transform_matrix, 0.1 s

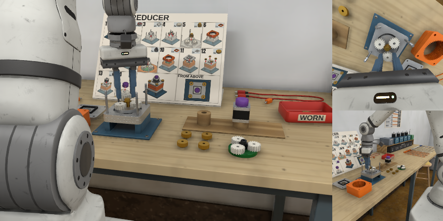R 519 60 88, 0 0 -100, -51 86 0, 25. Base. Camera -222 -220 334, 91 21 -35, 22 -97 -1
matrix: -0.863 -0.505 -0.002 0.519 -0.505 0.863 -0.001 0.060 0.002 0.000 -1.000 0.088; gripper: 0.025
base: 0.000 0.000 0.000

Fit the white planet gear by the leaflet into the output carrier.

matrix: -0.863 -0.505 -0.002 0.518 -0.505 0.863 -0.001 0.059 0.002 0.000 -1.000 0.085; gripper: 0.022
